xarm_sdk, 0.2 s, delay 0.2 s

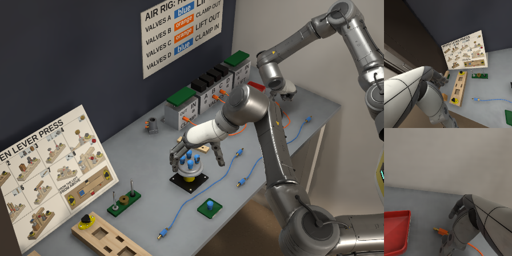R 277 -720 37, 10 -27 -96, -94 -33 0, 27, tips 15 21 122, 17 81 123, 7 47 80, -11 43 71. L 674 -30 355, 0 0 -100, -100 0 0, 104, tips 9 10 133, 25 -112 135, 6 -113 135, -11 -113 131. Base. Camera 775 931 1276, -6 -76 -64, -100 6 3
right.set_servo_cartesian([276.8, -720.2, 36.7, -179.8, -17.0, -70.5])
right.set_gripper_position(222)
right.move_thumb(14.7, 20.6, 122.3)
right.move_index(16.9, 80.8, 123.2)
right.move_middle(6.7, 47.1, 80.3)
right.move_ring(-10.7, 43.5, 71.4)
left.set_servo_cartesian([673.9, -30.3, 354.8, 179.9, 0.1, -90.0])
left.set_gripper_position(850)
left.move_thumb(8.8, 9.9, 133.1)
left.move_index(24.9, -112.5, 134.8)
left.move_middle(6.5, -112.5, 135.3)
left.move_ring(-11.4, -113.2, 131.3)
base.move(0.0, 0.0, 0.0)

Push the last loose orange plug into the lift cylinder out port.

right.set_servo_cartesian([279.2, -718.1, 11.8, -179.8, -16.9, -69.5])
right.set_gripper_position(136)
right.move_thumb(16.3, 28.1, 122.3)
right.move_index(18.0, 73.1, 123.2)
right.move_middle(6.7, 47.1, 80.4)
right.move_ring(-10.7, 43.5, 71.5)
left.set_servo_cartesian([673.9, -30.6, 354.7, 179.9, 0.2, -90.0])
base.move(0.1, -0.1, 0.0)
